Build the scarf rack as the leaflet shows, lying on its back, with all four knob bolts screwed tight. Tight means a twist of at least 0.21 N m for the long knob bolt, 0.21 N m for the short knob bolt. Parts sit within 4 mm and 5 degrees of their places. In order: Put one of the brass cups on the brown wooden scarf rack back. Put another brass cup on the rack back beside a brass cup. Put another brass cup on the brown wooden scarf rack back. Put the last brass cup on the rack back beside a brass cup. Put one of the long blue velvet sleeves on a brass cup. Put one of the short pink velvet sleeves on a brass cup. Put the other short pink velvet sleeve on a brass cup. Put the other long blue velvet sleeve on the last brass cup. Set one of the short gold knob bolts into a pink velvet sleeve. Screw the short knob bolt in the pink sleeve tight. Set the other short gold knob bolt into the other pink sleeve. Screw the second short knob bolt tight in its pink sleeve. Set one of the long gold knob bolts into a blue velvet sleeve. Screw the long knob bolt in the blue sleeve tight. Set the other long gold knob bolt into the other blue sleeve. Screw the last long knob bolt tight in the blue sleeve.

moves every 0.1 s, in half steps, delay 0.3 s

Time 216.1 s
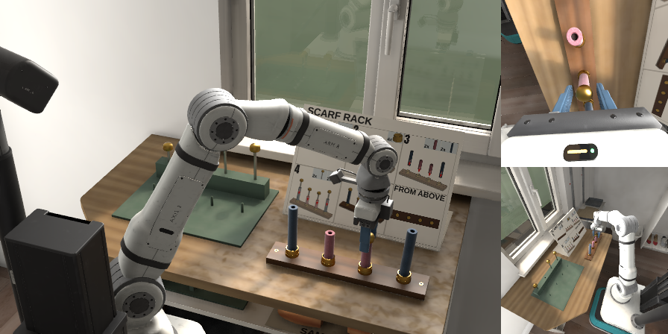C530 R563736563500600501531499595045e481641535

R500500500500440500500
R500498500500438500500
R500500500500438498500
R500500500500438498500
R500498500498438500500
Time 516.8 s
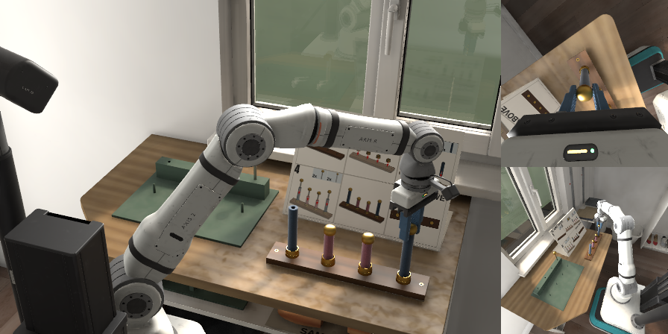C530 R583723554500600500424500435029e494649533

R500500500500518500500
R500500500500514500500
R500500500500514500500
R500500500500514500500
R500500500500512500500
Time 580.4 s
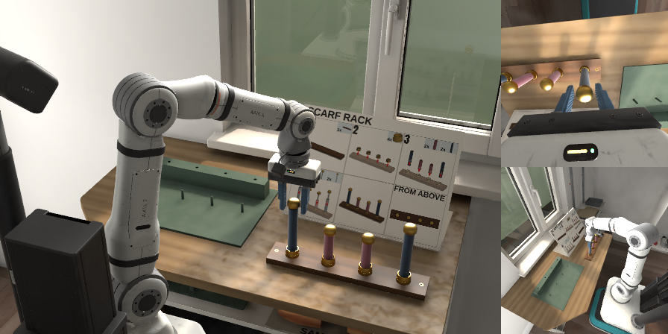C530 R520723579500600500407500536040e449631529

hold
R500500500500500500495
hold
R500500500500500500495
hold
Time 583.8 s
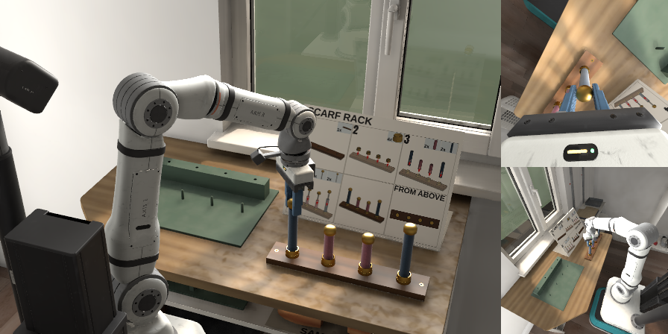C530 R521723579500600500473500596029e449631529

R500500500500580500500
R500500500500580500500
R500500500500580500500
R500500500500580500500
R500500500500578500500
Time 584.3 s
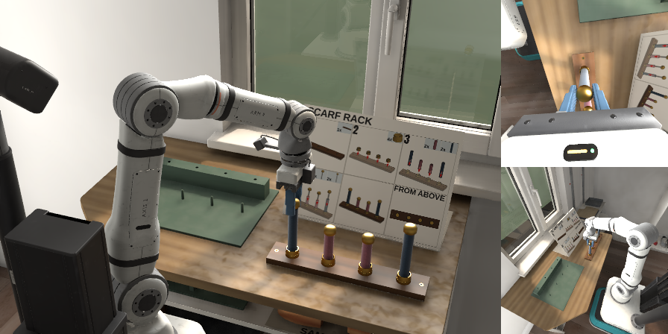C530 R521723579499600500546500589029e449631530

R500500500500578500500
R500500500500580500500
R500500500500580500500
R500500500500580500500
R500500500500580500500
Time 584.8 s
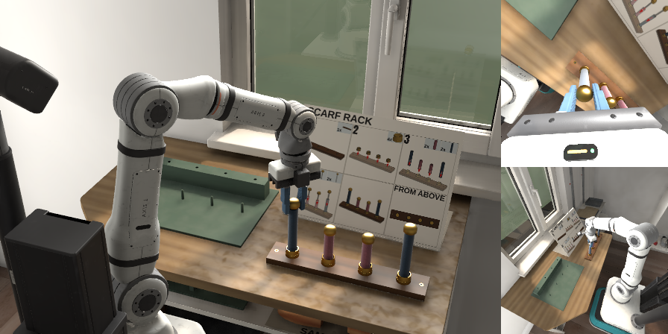C530 R521723579500600500596500527029e449631529

R500500500500572500500
R500500500500544500500
hold
hold
R500500500500500500516
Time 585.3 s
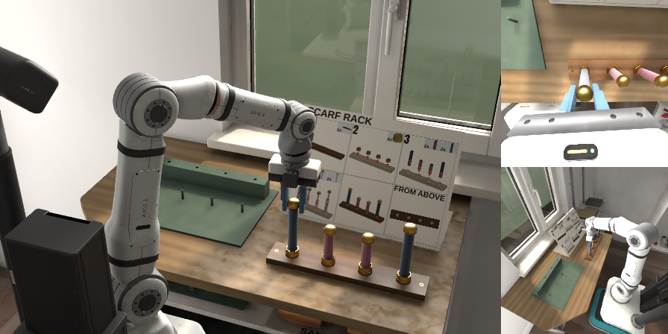C530 R521723579500600501594500467029e449631529

hold
hold
hold
hold
hold
hold
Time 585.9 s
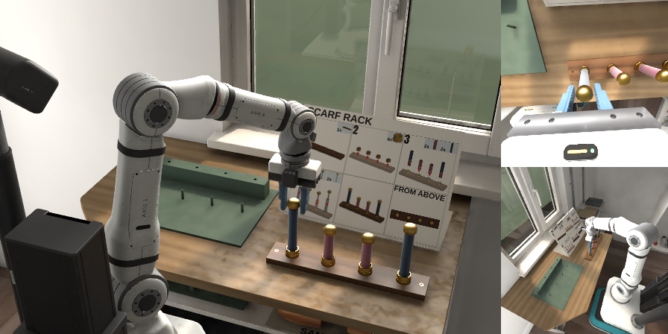C530 R521723579500600501593500464042e449631529

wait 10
R500500500500494500500
R500500500500472500500
R500500500500450500500
R500500500500440500500
R500498500500438500500
R500498500500438500500
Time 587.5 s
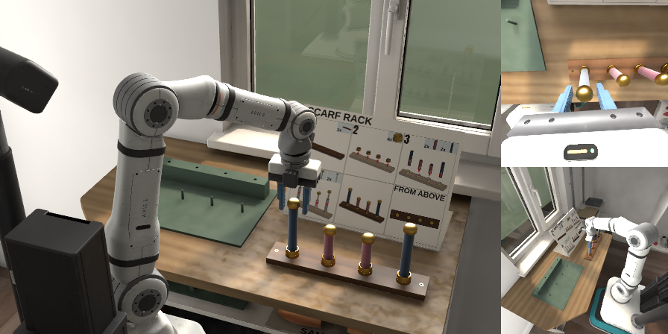C530 R521723579500600501596500473045e449631529

R500500498500438500500
R500500498500438500500
R500500500500438500500
R500500500500438500500
R500500500500438500500
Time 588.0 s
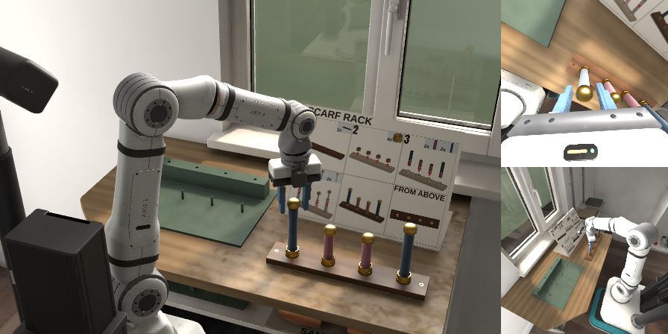C530 R521723579500600500594500535045e449631529

R500500500500438500500
R500500500500438500500
R500500500500438502500
R498500498500440502500
R500500500500440500500
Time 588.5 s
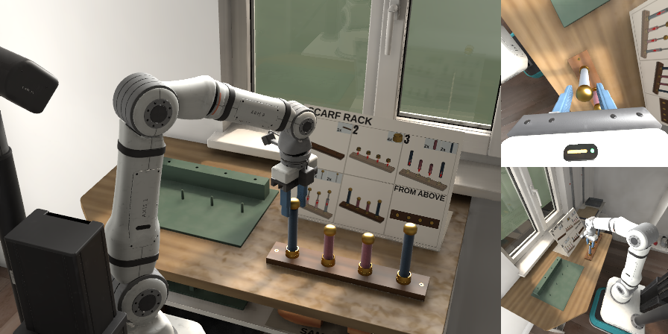C530 R521723579500600500559500581045e449631529

R500498500500438500500
R500498500500438500500
R500500500500438500500
R500500500500438500500
R502500502500438500500
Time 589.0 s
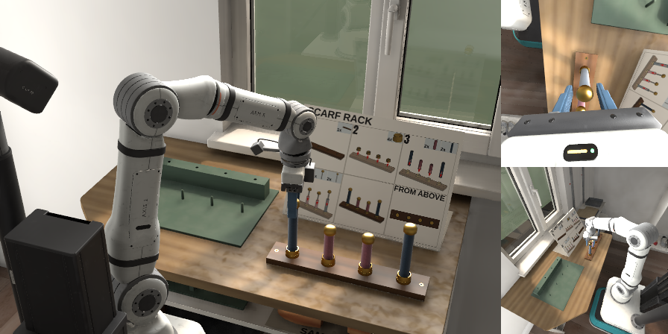C530 R521723579499600500511500599045e449631530

R500500500500438500500
R500500500500438500500
R500500500500438500500
R500500500500438500500
R500500500500440500500
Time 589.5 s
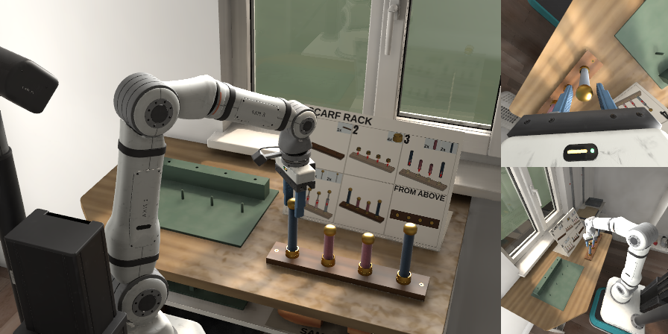C530 R521723579499600499454500589045e449631530

R500500500500440500500
R500500500500444500500
R498500498500466500500
hold
R500498500
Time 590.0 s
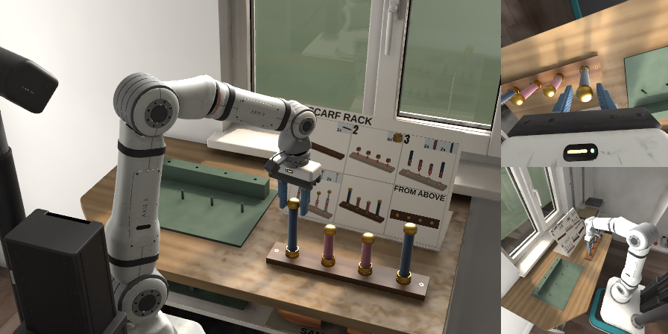C530 R521723579500600499411500545045e449631530

hold
hold
hold
hold
R500500500500500500495
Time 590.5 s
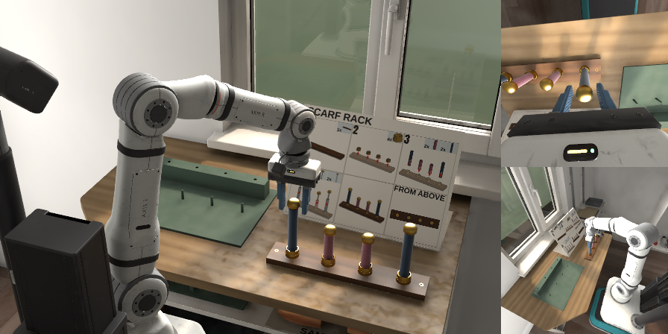C530 R520723579500600499407500536045e449631529

hold
R500500500500500500495
R500500500500500500495
R500500500500500500495
R500500500500500500495
R500500500500500500495
R500500500500500500495
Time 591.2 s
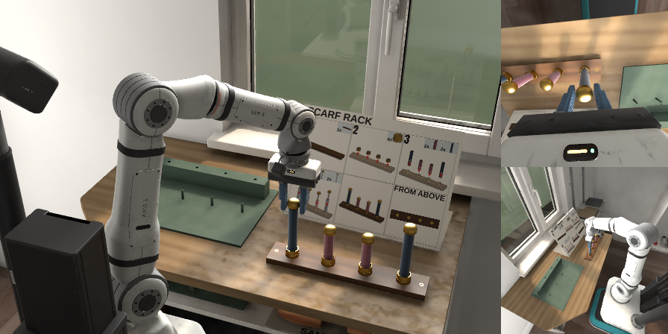C530 R520723579500600499407500536033e449631529

hold
R500500500500500500495
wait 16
R500500500500506500500
R500500500500536500500
R500500500500566500500
R500500500500578500500
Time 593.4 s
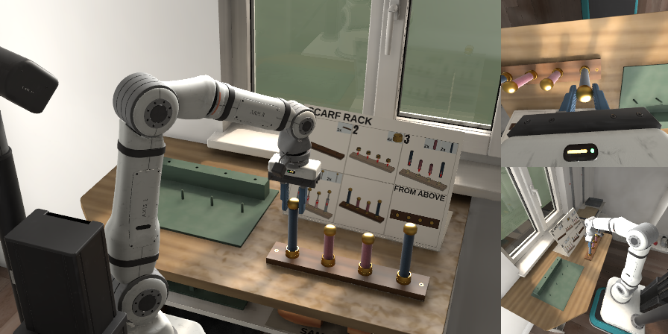C530 R520723579500600499407500536029e449631530

R500500500500580500500
R500500500500580500500
R500500500500580500500
R500500500500580500500
R500500500500580500500
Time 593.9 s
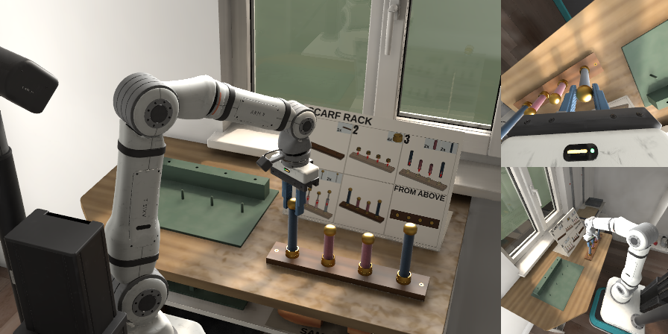C530 R521723579499600499446500584029e449631530

R500500500500580500500
R500500500500580500500
R500500500500580500500
R500500500500580500500
R500500500500580500500
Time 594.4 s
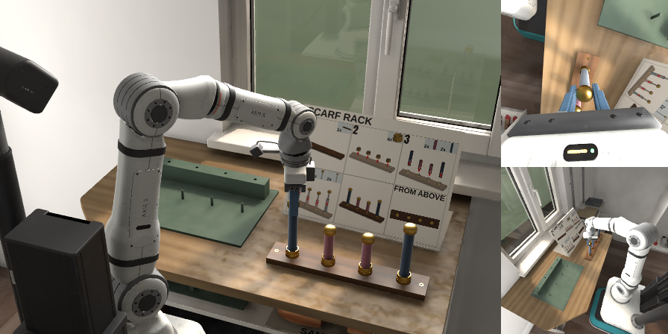C530 R521723579499600500517500598029e449631530

R500500500500580500500
R500500500500578500500
R500500500500578500500
R500500500500580500500
R500500500500580500500
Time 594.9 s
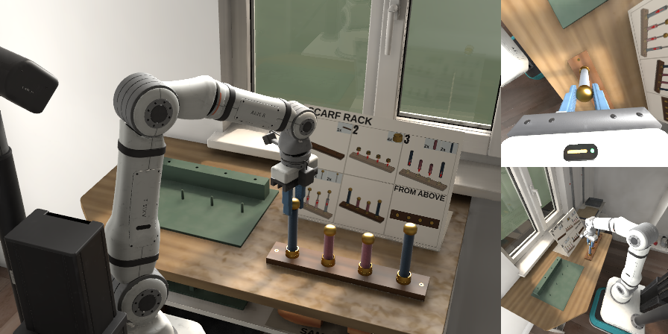C530 R521723579499600500575500566029e449631530

R500500500500580500500
R500500500500580500500
R500500500500572500500
R500500500500544500500
hold
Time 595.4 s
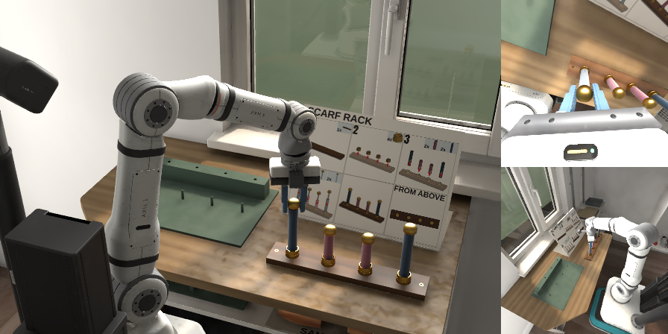C530 R521723579500600501600500490029e449631529

hold
R500500500500500500516
hold
hold
hold
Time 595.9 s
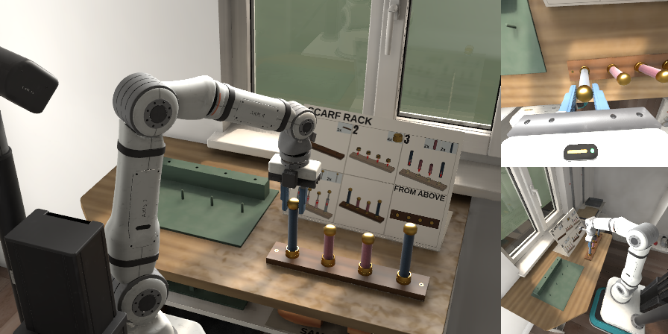C530 R521723579500600501593500464029e449631529

hold
hold
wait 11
R500500500500494500500
R500500500500472500500
R500500500500450500500
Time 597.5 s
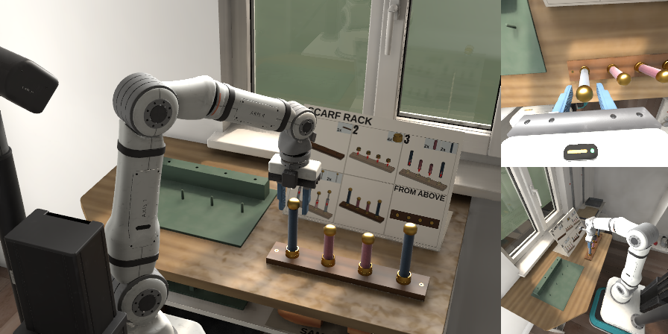C530 R521723579500600501593500464045e449631529

R500498500500440500500
R500498500500438500500
R500500500500438500500
R500500500500438500500
R500500498500438500500
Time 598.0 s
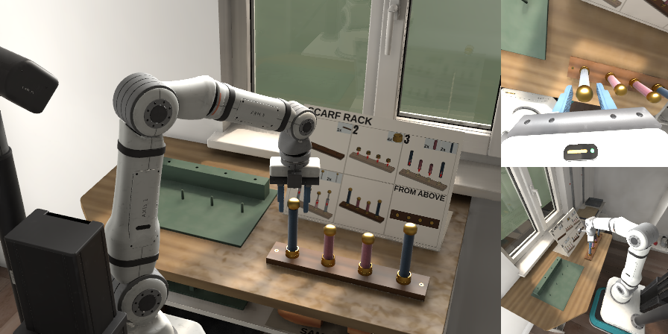C530 R521723579500600501600500500045e449631529

R500500498500438500500
R500500500500438500500
R500500500500438500500
R500500500500438500500
R500500500500438502500
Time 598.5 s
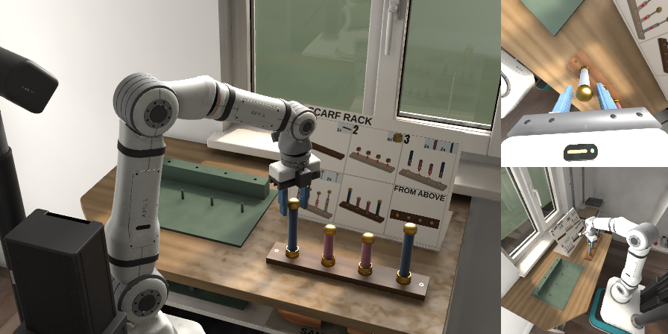C530 R521723579499600501580500560045e449631529

R500500500500438502500
R500500500500440500500
R498500500500440500500
R498500500500438500500
R500500500500438500500
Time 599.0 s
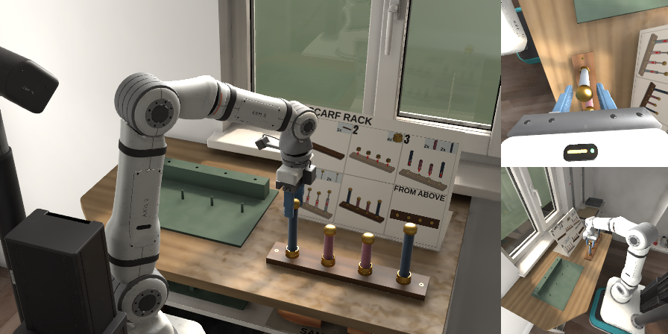C530 R521723579499600500539501592045e450631530

R500498500500438500500
R500498500500438500500
R502500500500438500500
R500500500500438500500
R500500500500438500500
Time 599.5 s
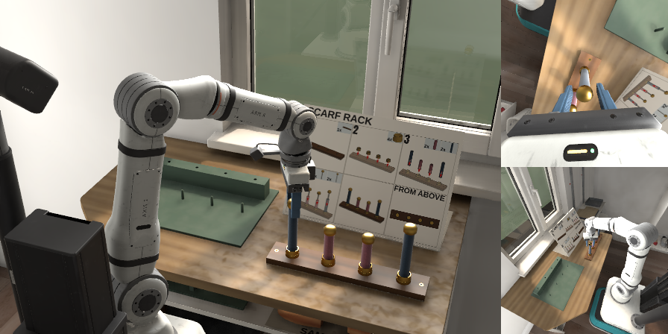C530 R520723579499600499476500597045e450631530

R500500500500438500500
R500500500500438500500
R500500500500440500500
R500500498500440500500
R500500498500444500500
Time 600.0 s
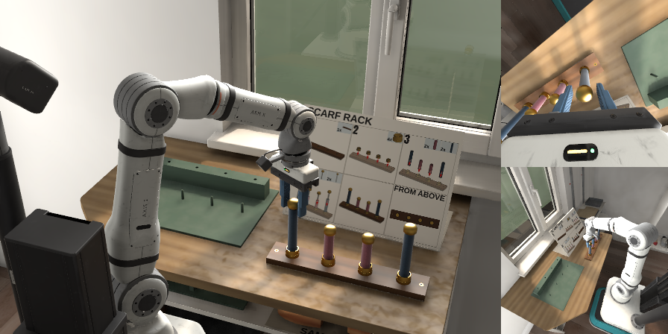C530 R521723579499600499426500568045e450631530

R500500500500466500500
hold
hold
hold
hold
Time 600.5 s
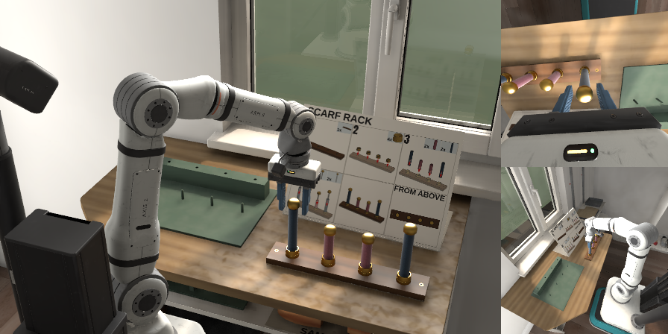C530 R520723579500600499407500536045e449631530

hold
hold
R500498500500500500495
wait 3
R500500500500500500495
hold
R500500500500500500495
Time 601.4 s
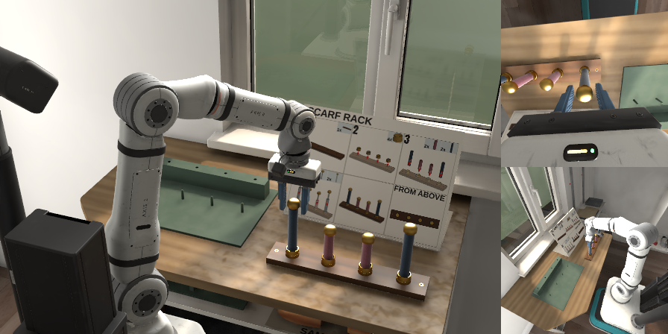C530 R520723579500600499407500536040e449631530

hold
R500500500500500500495
hold
R500500500500500500495
hold
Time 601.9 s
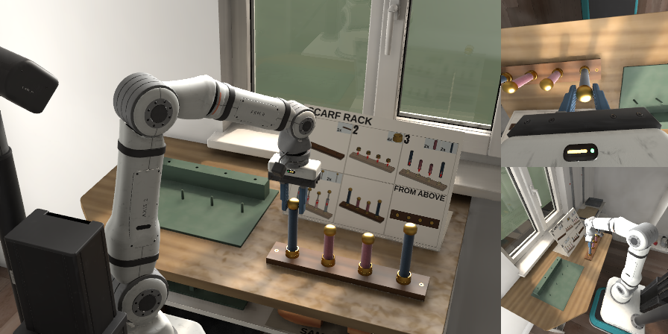C530 R520723579500600499407500536030e449631530

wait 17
R500500500500508500500
R500500500500536500500
R500500500500564500500
R500500500500578500500
R500500500500580500500
R500500500500580500500
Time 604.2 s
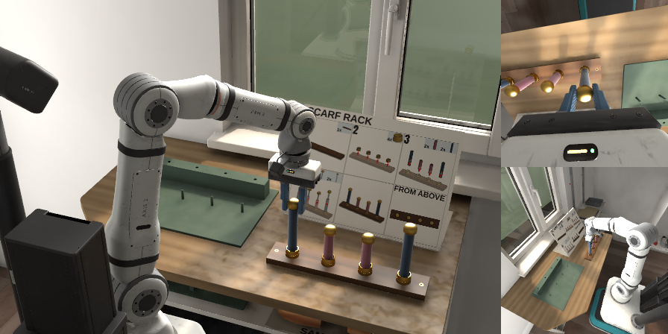C530 R520723579500600499415500552029e449631530

R500500500500580500500
R500500500500580500500
R500500500500580500500
R500500500500580500500
R500500500500580500500
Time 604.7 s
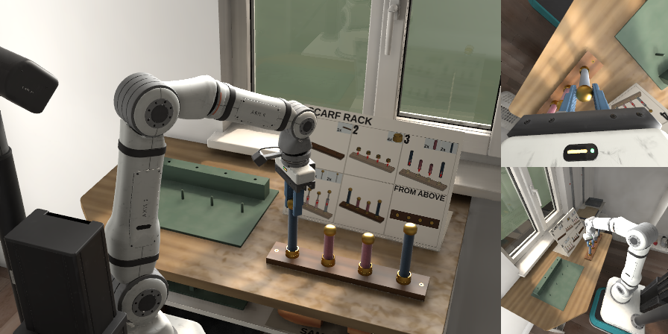C530 R521723579499600499473500596029e450631530

R500500500500580500500
R500500500500580500500
R500500500500580500500
R500500500500580500500
R500500500500578500500
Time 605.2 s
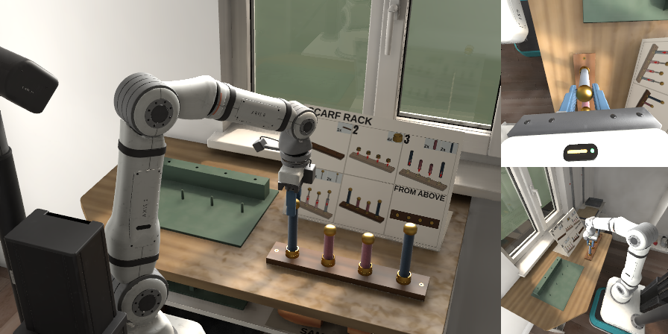C530 R521723579499600500539500592029e450631530

R500500500500578500500
R500500500500580500500
R500500500500580500500
R500500500500580500500
R500500500500580500500
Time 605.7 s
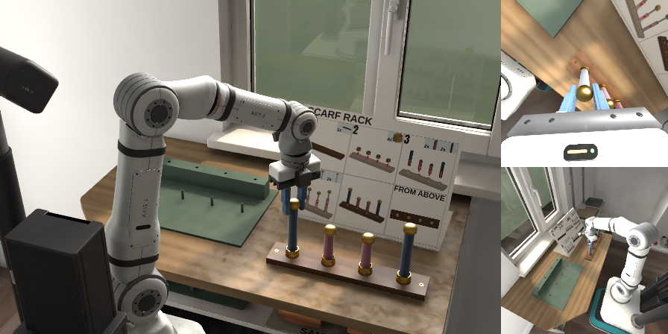C530 R521723579499600501591500542029e449631529

R500500500500572500500
R500500500500544500500
hold
hold
R500500500500500500516
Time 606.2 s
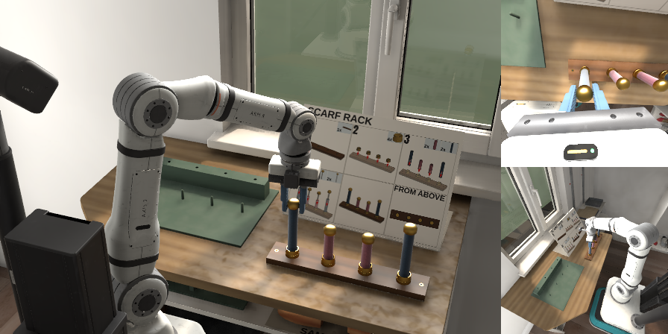C530 R521723579500600501594500467029e449631529

hold
hold
hold
hold
hold
